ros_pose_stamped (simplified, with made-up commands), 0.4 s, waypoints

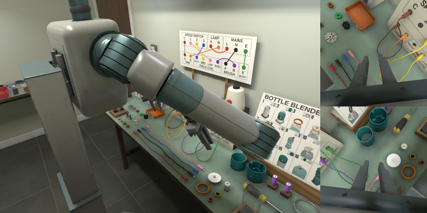R 446 -217 978, 36 -25 -90, -84 -50 -20, 27. L 464 237 990, 36 25 -90, 84 -50 20, 27. Camera -159 -741 1592, 49 74 -45, 81 -58 -7
right_pose: {position: {x: 0.4461, y: -0.2170, z: 0.9776}, orientation: {x: 0.837, y: -0.500, z: 0.223, w: 0.014}}
right_gripper: {position: 0.0266}
left_pose: {position: {x: 0.4637, y: 0.2366, z: 0.9902}, orientation: {x: -0.836, y: -0.499, z: -0.225, w: 0.016}}
left_gripper: {position: 0.0272}

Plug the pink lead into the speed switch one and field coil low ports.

right_pose: {position: {x: 0.4203, y: -0.2134, z: 0.9160}, orientation: {x: 0.759, y: -0.608, z: 0.205, w: 0.110}}
left_pose: {position: {x: 0.4261, y: 0.3340, z: 0.9505}, orientation: {x: -0.760, y: -0.606, z: -0.204, w: 0.113}}
